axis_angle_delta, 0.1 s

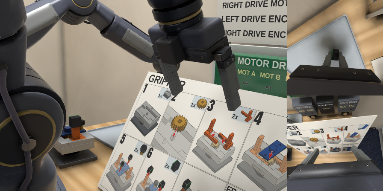R 352 -241 272, 42 0 -91, -1 -100 0, 110. L 619 139 42, 0 0 -100, -55 -84 0, 21. Base. Camera -29 -571 379, 61 76 -22, 79 -62 1

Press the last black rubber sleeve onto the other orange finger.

right position: 0.0 0.0 0.0
left position: 0.0 0.0 1.6; rotation: 0.00 0.01 -1.00 5.5; gripper: 0.0
base: 0.0 0.0 0.0
